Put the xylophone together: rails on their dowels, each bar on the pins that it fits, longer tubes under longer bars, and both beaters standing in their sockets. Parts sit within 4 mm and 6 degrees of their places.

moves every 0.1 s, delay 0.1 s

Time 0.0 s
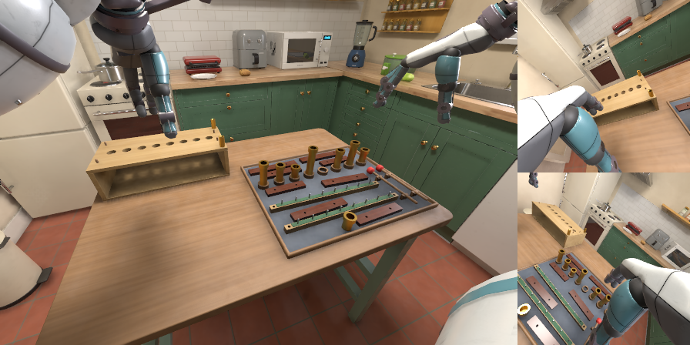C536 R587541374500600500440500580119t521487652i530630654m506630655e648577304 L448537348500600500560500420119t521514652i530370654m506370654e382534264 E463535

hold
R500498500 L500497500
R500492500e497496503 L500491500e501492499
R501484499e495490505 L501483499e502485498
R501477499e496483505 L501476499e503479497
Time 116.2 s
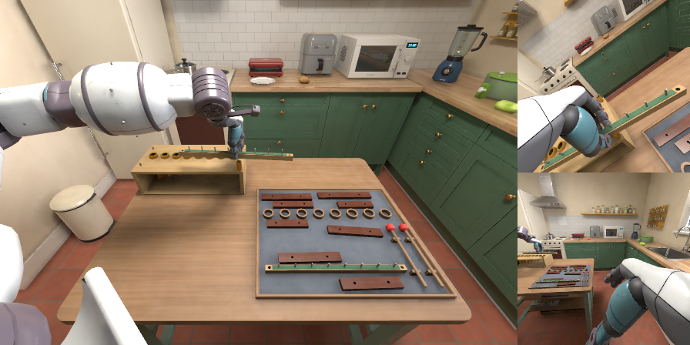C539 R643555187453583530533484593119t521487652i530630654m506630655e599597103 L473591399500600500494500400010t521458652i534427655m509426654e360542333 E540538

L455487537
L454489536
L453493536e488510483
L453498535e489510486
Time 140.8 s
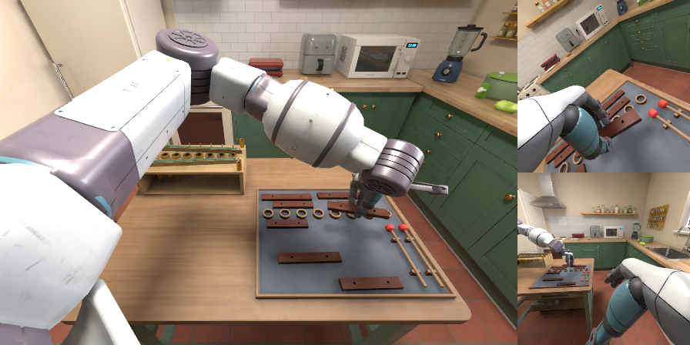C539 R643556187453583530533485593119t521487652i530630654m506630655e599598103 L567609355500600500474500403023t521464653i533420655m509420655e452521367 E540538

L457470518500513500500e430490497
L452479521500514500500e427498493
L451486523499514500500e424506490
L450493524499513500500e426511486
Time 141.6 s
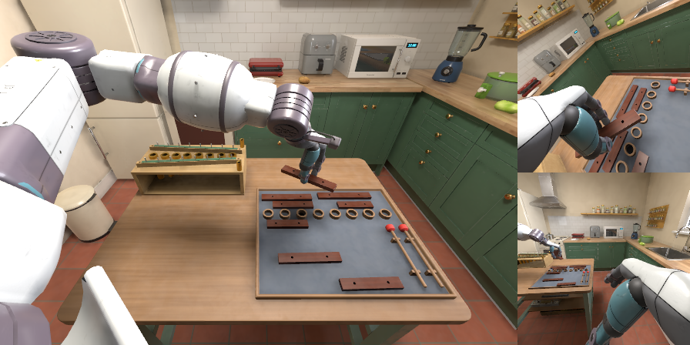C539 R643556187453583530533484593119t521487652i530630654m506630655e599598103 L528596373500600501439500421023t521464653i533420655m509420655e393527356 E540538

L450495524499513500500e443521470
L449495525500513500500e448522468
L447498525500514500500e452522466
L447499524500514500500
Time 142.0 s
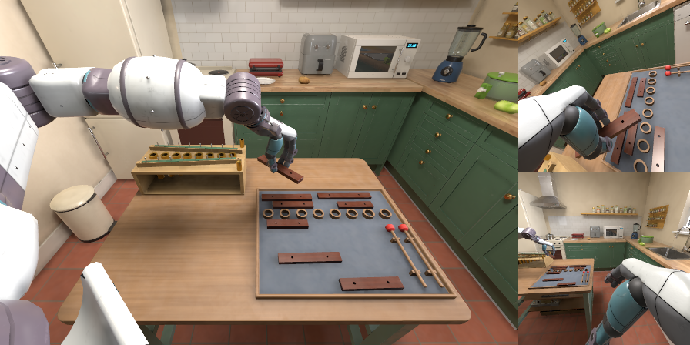C539 R643556187453583530533484593119t521487652i530630654m506630655e599598103 L510594381500600500427500432023t521464653i533420655m509420655e376533347 E540538

L448498524500513500500
L449498524499513500500
L450498524499514501500
L450498524500514501500
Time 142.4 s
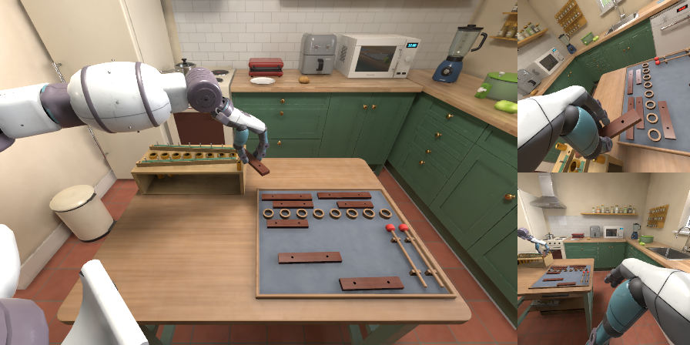C539 R643555187453583530533484593119t521487652i530630654m506630655e599598103 L486593392501600500414501450023t521464653i533420655m509420655e358543331 E540538

L450499523500514501500
L450499523500513500500e488512484
L450498524500514501500e492512489
L450498524500514501500e495506494
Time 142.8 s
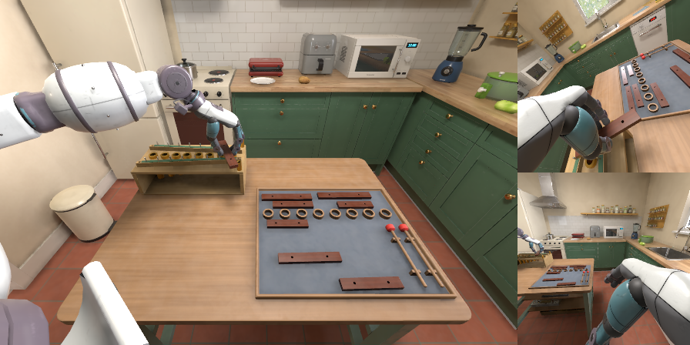C539 R643555187453583530533485593119t521487652i530630654m506630655e599598103 L465593402501600500405501467023t521464653i533420655m509420655e352548324 E540538

L450500524499514501500e497502496
L450502524499513501500e500500500
L451502524500513501500e501500501
L453504522500512501500e503498504
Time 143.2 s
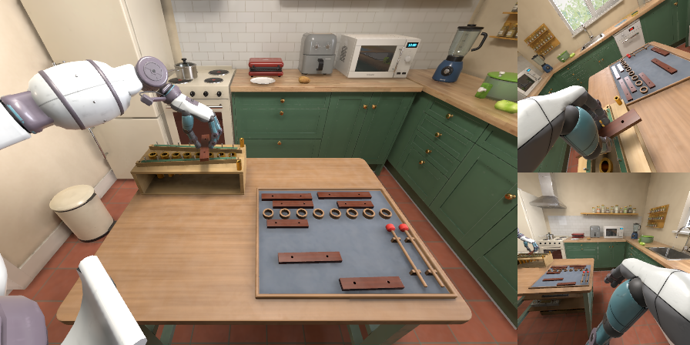C539 R643555187453583530533485593119t521487652i530630654m506630655e599597103 L444592411501600500401501487023t521464653i533420655m509420655e351549323 E540538

L457506519500511502500e504498505
L468508515500507502500
L484509508
L495508503
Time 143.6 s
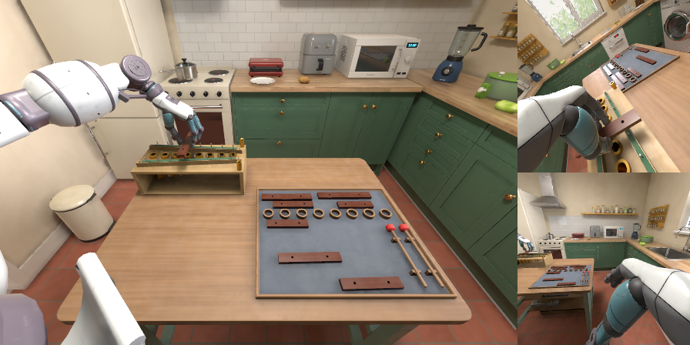C539 R643555187453583530533485593119t521487652i530630654m506630655e599597103 L428595418501600500400501499023t521464653i533420655m509420655e352549323 E540538

L499505500
L500502500
L500501500
hold
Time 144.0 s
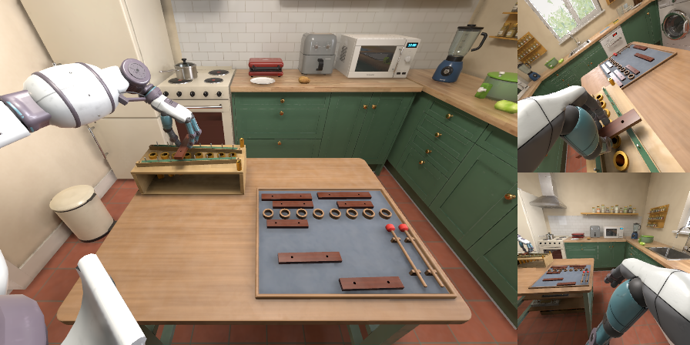C539 R643555187453583530533485593119t521487652i530630654m506630655e599597103 L428597419500600500400500499023t521464653i533420655m509420655e352549324 E540538

L500501500
hold
L500500500
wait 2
L500504500
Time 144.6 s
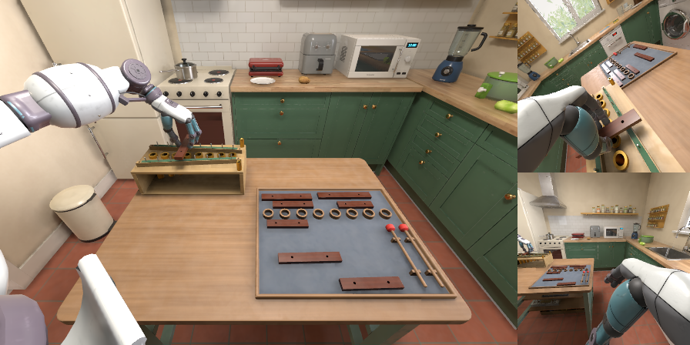C539 R643555187453583530533485593119t521487652i530630654m506630655e599597103 L428598419500600500400500499023t521464653i533420655m509420655e352549324 E540538

L500508500500501501500
L499510500
L499508500
L499508500
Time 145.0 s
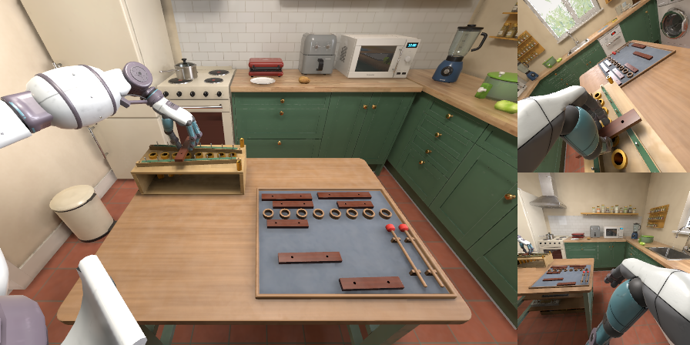C539 R643555187453583530533485593119t521487652i530630654m506630655e599597103 L428600419499600500400499500023t521464653i533420655m509420655e352548324 E540538

L500508499
L500506500
hold
L500500500
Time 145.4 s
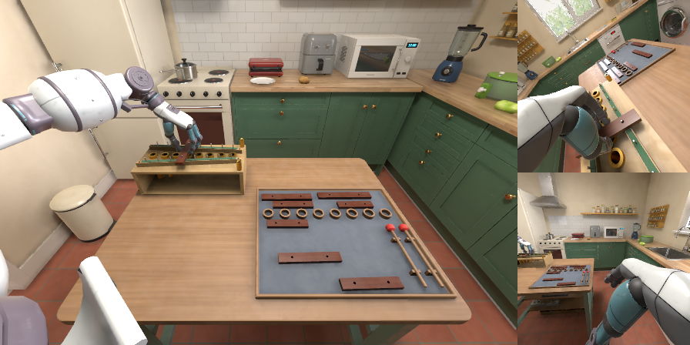C539 R643555187453583530533485593119t521487652i530630654m506630655e599597103 L427603419499600500400499500023t521464653i533420655m509420655e352549324 E540538

hold
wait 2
Lt500496499i500502499m500502499
Lt499500500i500501500m500501500
Lt500501500i500499500m500499500
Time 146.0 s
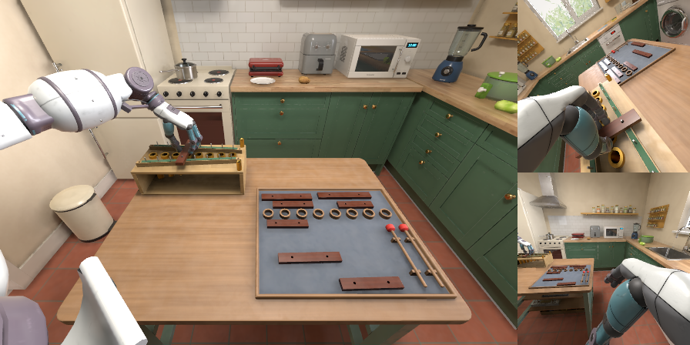C539 R643555187453583530533485593119t521487652i530630654m506630655e599597103 L427603419499600500400499500025t521465653i534420654m509420655e352549324 E540538

hold
Lt500501500i500499500m500499500
Li500498500m500498500
Lt500502500i500498500m500498500
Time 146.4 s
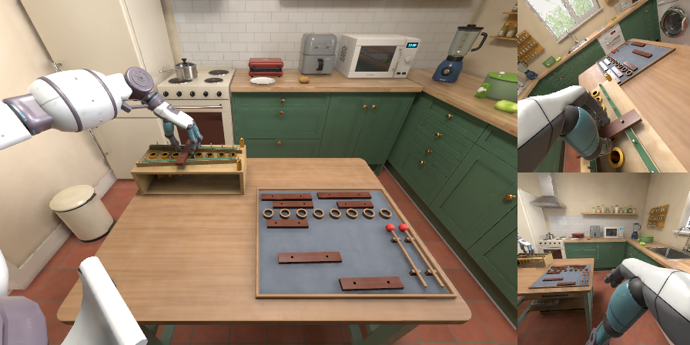C539 R643555187453583530533485593119t521487652i530630654m506630655e599597103 L427603419499600500400499500028t521466653i534418655m509417655e352549324 E540538

Lm500498500
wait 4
L501494500
L501486500
L507480495500502500500
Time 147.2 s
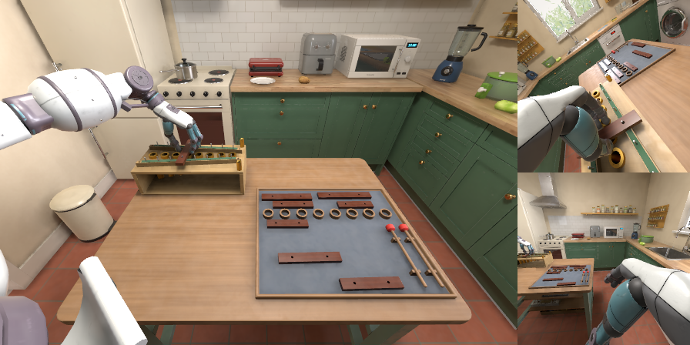C539 R643555187453583530533485593119t521487652i530630654m506630655e599597103 L428601419499600500400499500031t521468653i534417655m510416655e352548324 E540538

L518479486500505500500
L529484475500509500500
L538491467500514500500
L543499462500517500500
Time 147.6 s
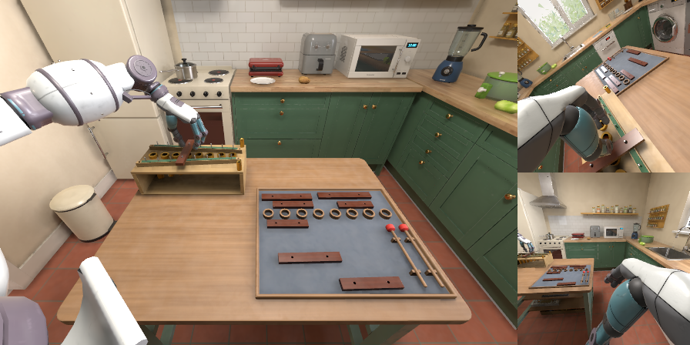C539 R643555187453583530533485593119t521487652i530630654m506630655e599597103 L436595412499600501400499509031t521468653i534417655m510416655e352548324 E540538

L545503462499518499500
L543508463499518499500
L542509465499518500500
L542510465499517500500
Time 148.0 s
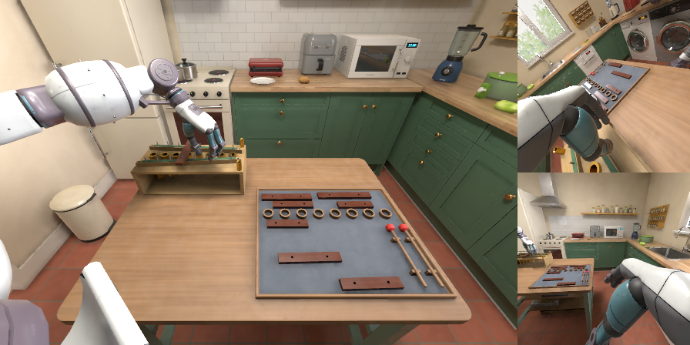C539 R643555187453583530533485593119t521487652i530630654m506630655e599597103 L454596396499600501406499534031t521468653i534417655m510416655e355545327 E540538

L543510464499517499500
L543511464499517499500
L543511464499518500500
Re500500500 L542510465499518500500e525485523
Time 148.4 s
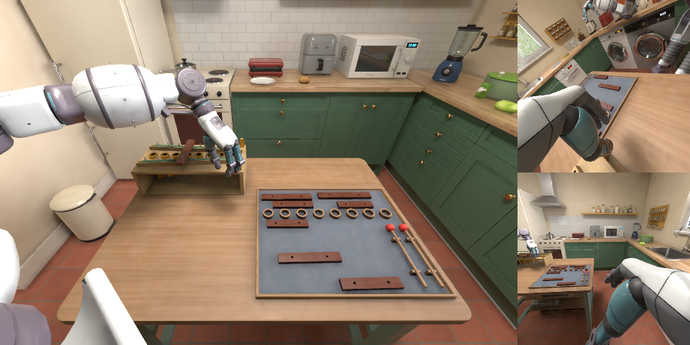C539 R643555187453583530533485593119t521487652i530630654m506630655e599597103 L474601380499600501419499558031t521468653i534417655m510416655e364541337 E540538

L542509465499518499500e528483524
L543508465500518499500e532481525
L543510463499518500500e536482526
L542510465499517500500
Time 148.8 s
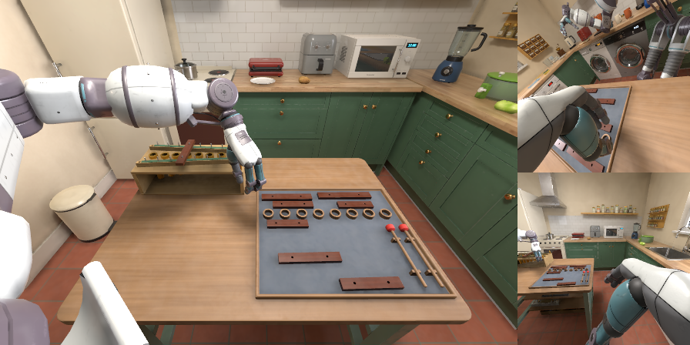C539 R643555187453583530533485593119t521487652i530630654m506630655e599597103 L489604367499600501434499575031t521468653i534417655m510416655e373536344 E540538

L542510465499517499500
L543510465500518499500e546487525
L542512464500518499500e549488524
L542512464500517500500e554491523
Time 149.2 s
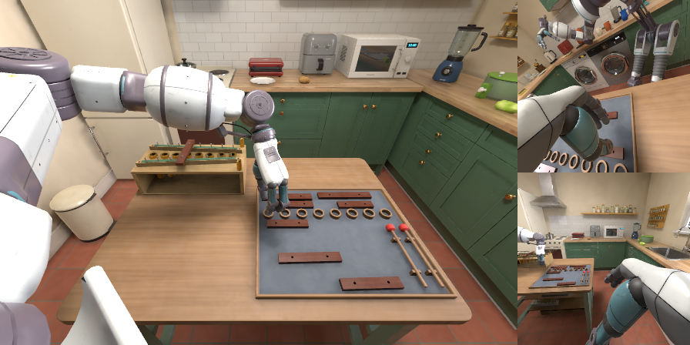C539 R643555187453583530533485593119t521487652i530630654m506630655e599597103 L506608353499600501455499589031t521468653i534417655m510416655e390530355 E540538

L542514463499517500500e555494521
L540517464499517499500e559498519
L538522467499517499500e559502516
L532529471500516499500e556506513
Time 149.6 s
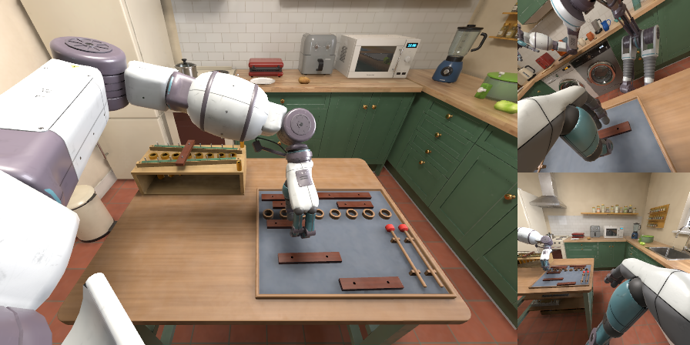C539 R643556187453583530532485593119t521487652i530630654m506630655e599598103 L525617336500600500481500598031t521468653i534417655m510416655e420528366 E540538

L525536477500515500500e550511510
Re502501500 L518530485500511499500e536512506
L508524492500506499500e520512503
L503514498e508506501
